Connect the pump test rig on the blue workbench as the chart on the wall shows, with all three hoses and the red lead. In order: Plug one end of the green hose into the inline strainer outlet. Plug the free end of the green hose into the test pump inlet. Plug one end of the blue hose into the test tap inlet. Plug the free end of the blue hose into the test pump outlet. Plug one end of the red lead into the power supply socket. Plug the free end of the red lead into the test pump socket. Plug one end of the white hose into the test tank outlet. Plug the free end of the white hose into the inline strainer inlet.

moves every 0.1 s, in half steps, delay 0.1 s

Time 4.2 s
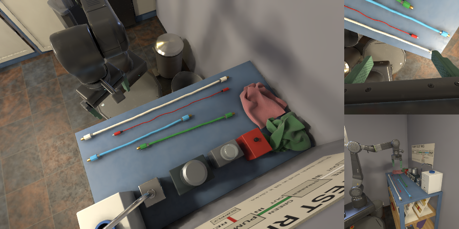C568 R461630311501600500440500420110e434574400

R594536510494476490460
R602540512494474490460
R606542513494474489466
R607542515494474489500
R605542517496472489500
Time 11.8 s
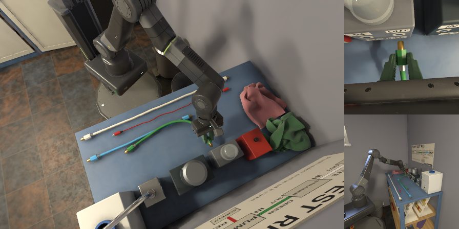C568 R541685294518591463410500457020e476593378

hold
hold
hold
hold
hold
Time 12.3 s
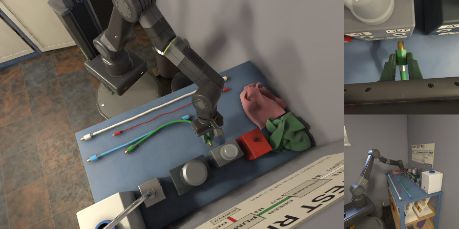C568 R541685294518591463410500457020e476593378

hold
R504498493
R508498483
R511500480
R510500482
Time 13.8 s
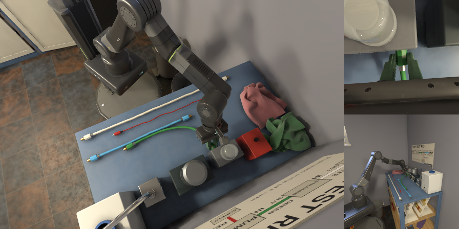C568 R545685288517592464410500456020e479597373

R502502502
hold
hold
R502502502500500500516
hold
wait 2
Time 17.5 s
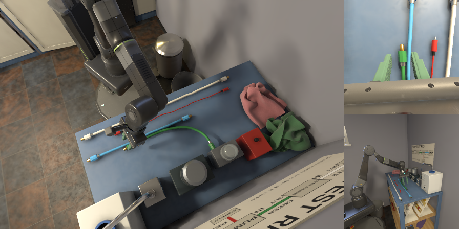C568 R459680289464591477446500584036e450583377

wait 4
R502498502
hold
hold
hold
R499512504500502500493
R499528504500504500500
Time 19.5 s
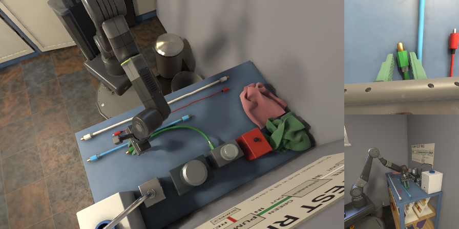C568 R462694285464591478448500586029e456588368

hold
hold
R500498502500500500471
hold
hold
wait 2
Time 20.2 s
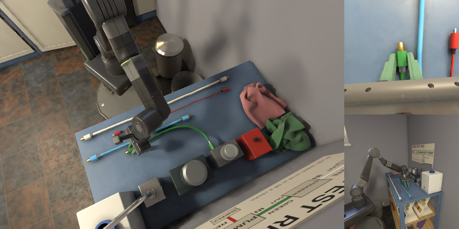C568 R462694286464591478448500586020e456589368

hold
R500496502
R500484502498498500500
R502468500498494500500
R508454500500482500500
R516446500500472500500
R527448500500466500500
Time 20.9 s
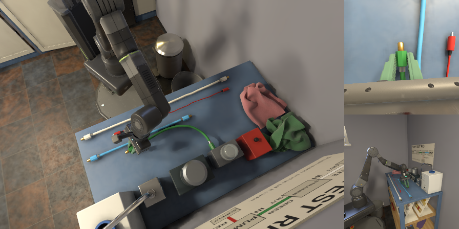C568 R463687285466591475440500580020e453585373

R536456502500462500500
R548474504500462500500
R558488507500462500500
R562494505500462500500
R564496506500462498500
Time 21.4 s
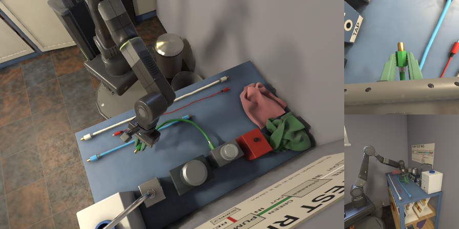C568 R475679286477591465416500555020e454583379

R562498505500462498500
R562498507498462500500
R562496507498462500500
R564494508500462498500
R564494508500464498500
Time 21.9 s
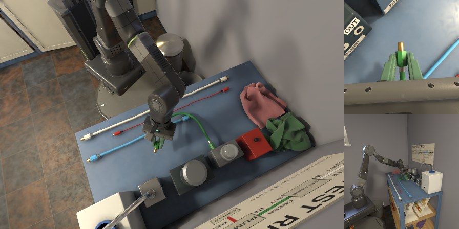C568 R493679287491590458402500522020e457583381

R566496506500464500500
R566498506500462500500
R569502505500462498500
R564502506500462498500
R563502503500462500500
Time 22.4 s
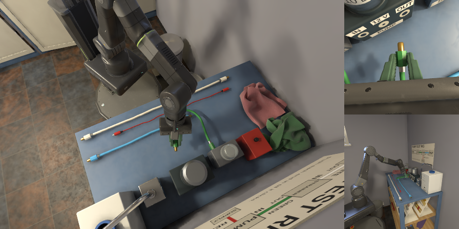C568 R511679288506591458401500487020e462585381

R557514494500464500500
R547530482500468498500
R533530481498476498500
R517520487498484498500
R507508495
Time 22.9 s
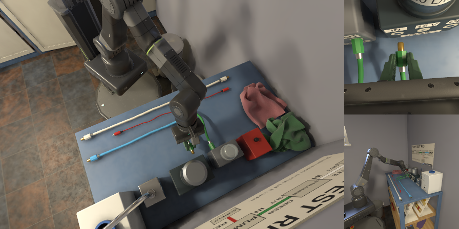C568 R524684285518590461409500459020e467589376

R500502498500498500500
R500498502
hold
R500498500
R502498492500498500500
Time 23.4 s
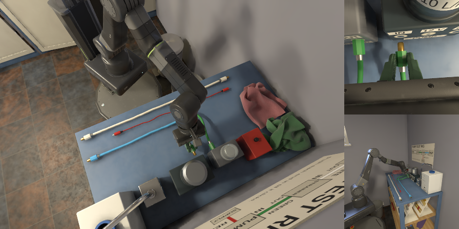C568 R524685285519590462410500457020e468590375

R503500486502498500500
R506498483502498500500
R508498481
R508496483
R508498483
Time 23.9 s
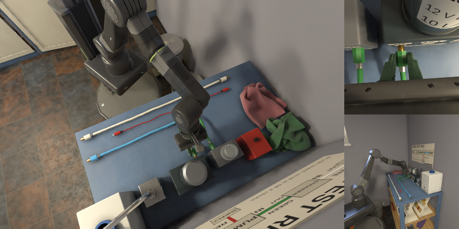C568 R526685280519591463410500455020e469592372

R510498482
R510498482
hold
hold
R503498495
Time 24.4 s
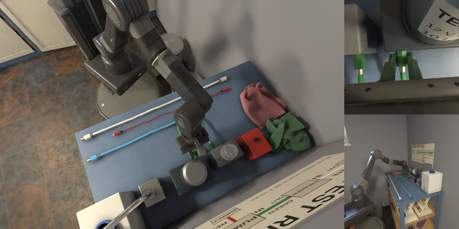C568 R527685278518592464410500456020e471594370

R502498498
R500498502
R499498504
R497498505
hold
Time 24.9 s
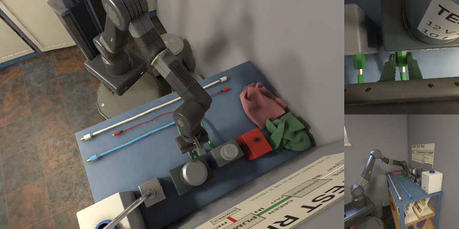C568 R527685278519591463410500456020e470593371

hold
R497498503500500500516
hold
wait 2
R499498504
hold
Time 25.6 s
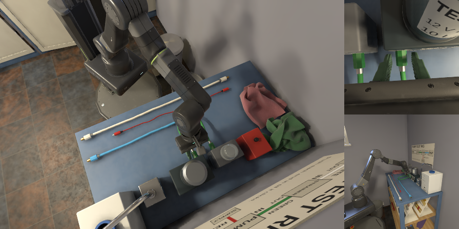C568 R526685279519591462410500456036e470593371

R497492503
R494478507
R487460520500508500500
R476446536500520500500
R459446536500530500500
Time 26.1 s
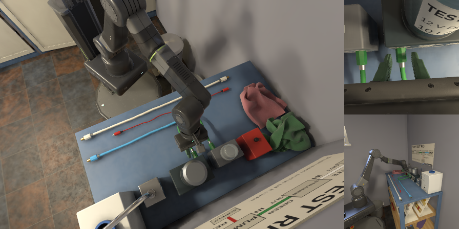C568 R525681281518591462409500458036e468591373

R440460522500536500500
R423478504500538500500
R411490493500538500500
R408496488500538500500
R406498490500538502500
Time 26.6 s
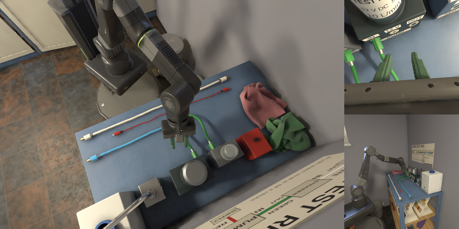C568 R506672284504591458400501492036e458584381

R406500492500538502500
R408502492500538500500
R410500493500538500500
R411498497500538502500
R408498500500538502500
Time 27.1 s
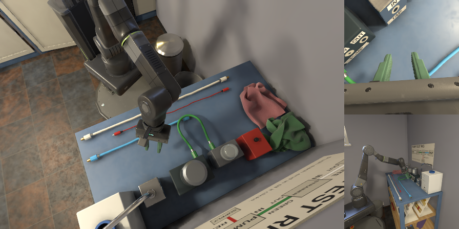C568 R481672281489591460404501527036e451582381

R406498500500538500500
R406498498500538500500
R409500496500538500500
R409500494500538502500
R405498496500538502500
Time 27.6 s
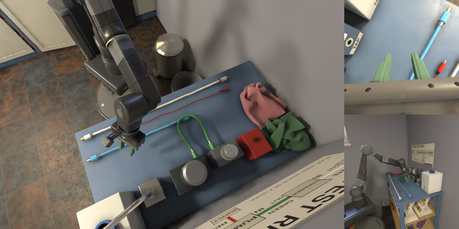C568 R459673280477591465418501557036e446581380

R405500494500538500500
R405504494500538500500
R413514493500538502500
R422524493500536502500
R438526495500528500500
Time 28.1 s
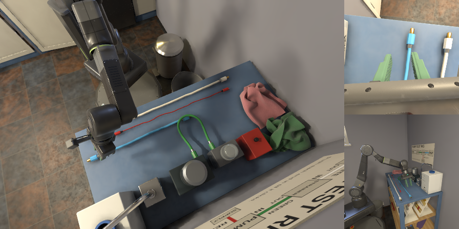C568 R431675278465591477446500584036e440583372

R457518499500520500500
R477508501500512502500
R491504502
hold
hold
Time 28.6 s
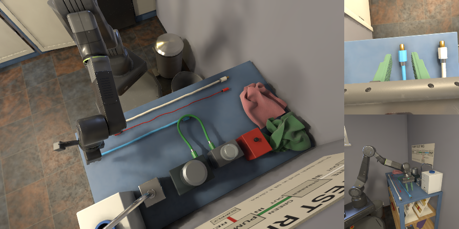C568 R423679277462591482457500590036e439584369

hold
R501512504
R499530506500502500500
R499550504
R500560502500502500500
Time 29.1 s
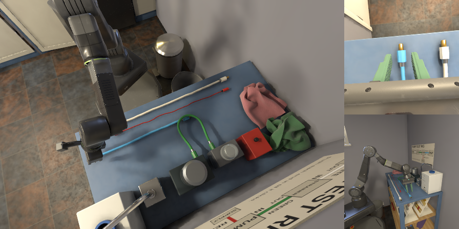C568 R423685277462591483458500591036e439586366

R502552500
R502534500
R500516502498500500500
hold
hold
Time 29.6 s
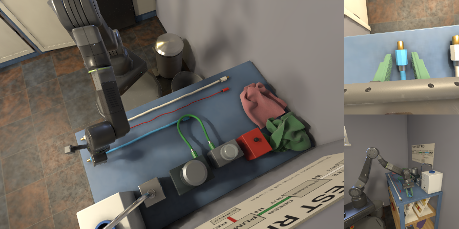C568 R423694277462591482459500591036e440588362

hold
R502498502500500500464
hold
hold
hold
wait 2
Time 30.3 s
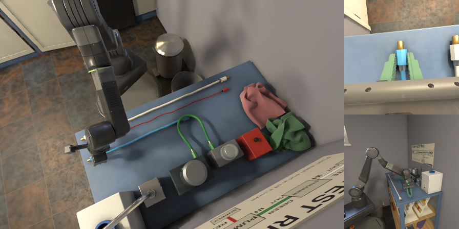C568 R423694277462591483459500591020e440588362

R500496502
R500484502500498500500
R500470502500494500500
R509458504500484500500
R521452505500472500500
R530456504500466500500
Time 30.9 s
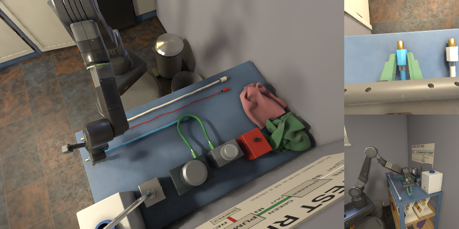C568 R425687277463591479451500587020e439585368

R534468505500464500500
R539480509500462500500
R545488512500462498500
R549494511498462498500
R551498511500464500500
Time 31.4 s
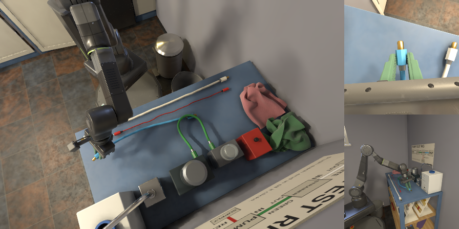C568 R434681279472591469426500568020e440582375

R553496512500464500500
R553496510500462500500
R550494505500462498500
R549494500500464498500
R548496496500464500500
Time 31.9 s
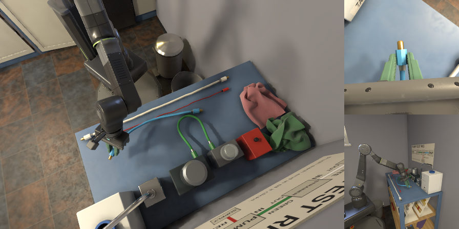C568 R448681281484591461407500538020e441580380

R549498490500462500500
R545500483500462500500
R542502478500462498500
R543500473498462498500
R542498468500464500500
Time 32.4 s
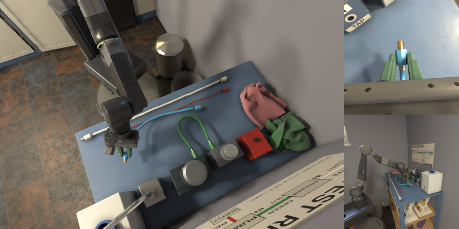C568 R461681276500591458400500500019e443581377

R544498469500464500500
R544500469500462500500
R542508466500464500500
R541516464500466500500
R530520474498474498500
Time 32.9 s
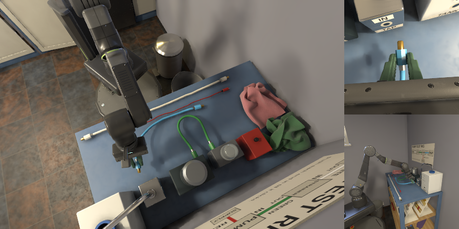C568 R473682267514591461406500467019e447586368

R519516486498484498500
R509506496
hold
hold
hold
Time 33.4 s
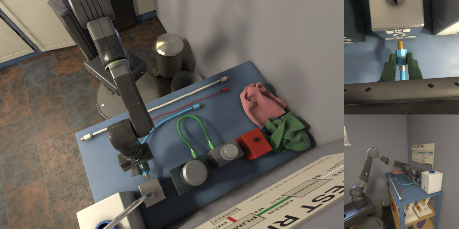C568 R477685263519591462410501457019e448588365

R503498495500498502500
R509498486
R510500484502500500500
R510500484
R509498486
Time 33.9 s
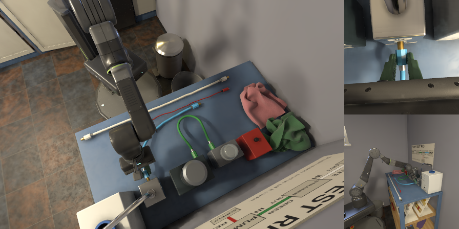C568 R479685260518591463410500457020e450590362

R510498484
R510498484
R510498482
R510498484
hold
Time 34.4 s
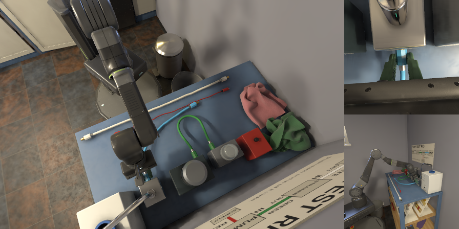C568 R480685257517592464410500457020e451592360

R505498495
R502498498
R500498502
R499496504
R499496506
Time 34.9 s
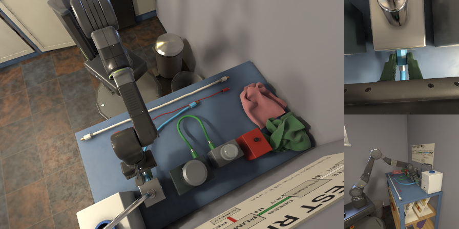C568 R480685257518591463410500457020e451592360

hold
hold
R499496506500500500516
hold
hold
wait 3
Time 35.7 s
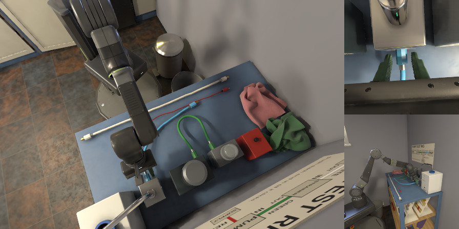C568 R480685258518591463410500457036e451591361

R499492504
R498480508
R493464521498492500500
R488452536500478500500
R489450549500470500500
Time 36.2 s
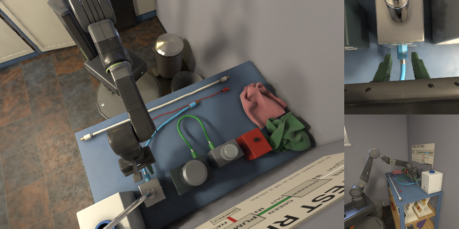C568 R479678262521591464413500450036e448588366

R503462554500466500500
R520478560500464500500
R536488561500462500500
R544494563500462500500
R546496563500462500500
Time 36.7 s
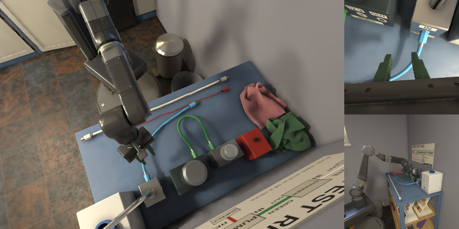C568 R485673277532591472435500424036e445582376

R548500564502462500500
R548500562500462500500
R548502564500464498500
R545502567500464498500
R545500567500462500500
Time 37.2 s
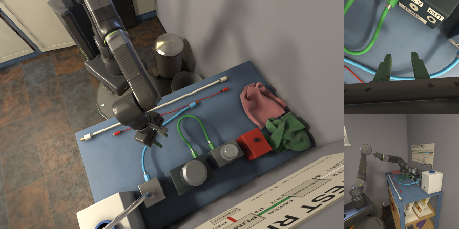C568 R497673294539591485465500406036e446580382

R545500565500462500500
R544500561502462500500
R544500561502464500500
R544498561500464500500
R542496560500462498500
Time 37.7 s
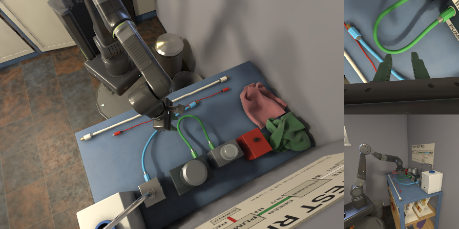C568 R508674309541591498495500400036e448579385

R540496560500462498500
R540500560500462500500
R542504560500464500500
R543512558502464500500
R541518558500464500500
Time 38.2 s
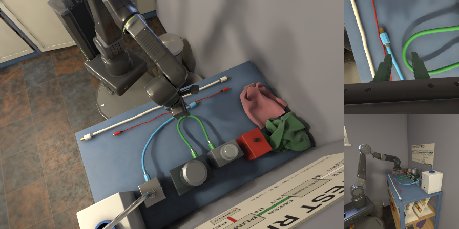C568 R521675326539591514534500406036e452579388

R536522559500464498500
R528520551500470498500
R519514533500478500500
R510508519500488500500
hold
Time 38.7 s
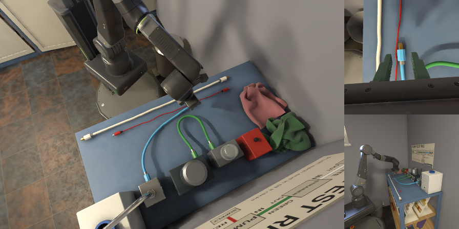C568 R528680337535591523555500417036e457581388

R499498504
R500498502
hold
R500506500500500500493
R500520500500502500500
R498536502500504500500
